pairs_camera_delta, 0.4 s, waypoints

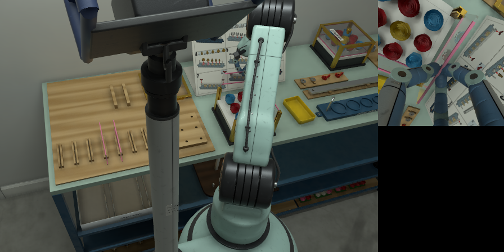R 201 -204 1313, -15 65 74, -30 -75 59, 0, tips 0 -10 146, 5 3 146, -5 3 145. Base. Camera 1030, 7 -65 -75

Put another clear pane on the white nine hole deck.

position x=+0 y=+3 z=+4 rotation rx=-0.1 ry=+0.3 rz=-0.3 grip=+20 thumb thumb_x=+0 thumb_y=+20 thumb_z=-12 index index_x=-25 index_y=-14 index_z=-21 middle middle_x=+23 middle_y=-13 middle_z=-19 | base forward=+0 left=+0 turn_left=+0.0
